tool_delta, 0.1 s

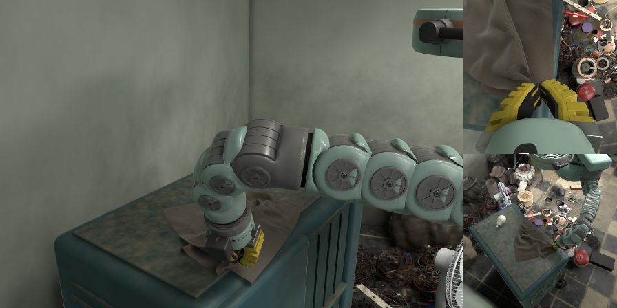R 13 389 591, 18 89 43, 92 -1 -38, 2. Camera 427, 0 34 94, 100 0 0

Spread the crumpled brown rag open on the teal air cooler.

R485503502500498500503
